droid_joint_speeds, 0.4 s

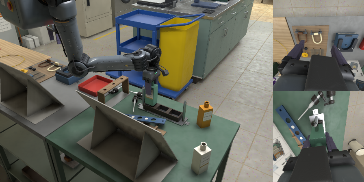R joints 6 -8 46 104 -41 -105 -107, 365 -432 123, 0 0 -100, 98 20 0, 46. L joints -2 80 -22 131 -79 -22 131, 263 381 208, 0 0 -100, 0 -100 0, 94. Torso joints 628. Base. Camera -417 -1161 782, 58 62 -53, 73 -69 -1

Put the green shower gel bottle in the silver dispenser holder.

[-0.04, 0.03, -0.03, -0.06, 0.00, 0.07, 0.04, 0.62, 0.00, 0.00, 0.00, 0.00, 0.00, 0.00, 0.00, 0.00, 0.000, 0.000, 0.000, 0.000]
